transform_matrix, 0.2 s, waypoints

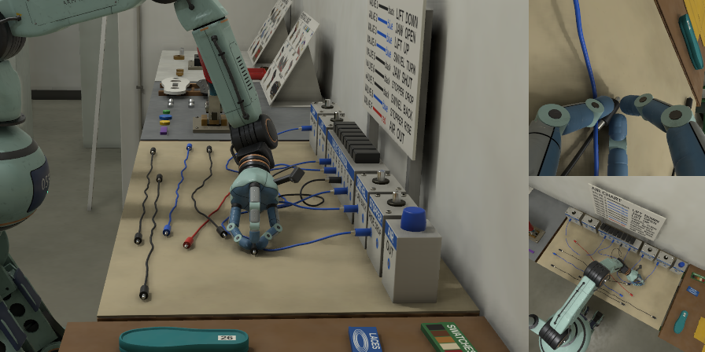R 487 -294 802, -3 -83 -56, -88 -24 41, 9, tips 0 -12 146, 11 6 147, -10 7 146. Base. Camera 401 -1763 1344, 7 96 -28, 100 -6 2
matrix: 0.474 -0.880 -0.033 0.487 -0.503 -0.240 -0.831 -0.294 0.723 0.410 -0.556 0.802; gripper: 0.009; thumb: 0.000 -0.012 0.146; index: 0.011 0.006 0.147; middle: -0.010 0.007 0.146
base: 0.000 0.000 0.000

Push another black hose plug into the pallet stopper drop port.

matrix: 0.476 -0.879 -0.035 0.484 -0.504 -0.240 -0.830 -0.301 0.721 0.413 -0.557 0.800; thumb: 0.000 -0.013 0.147; middle: -0.012 0.005 0.147
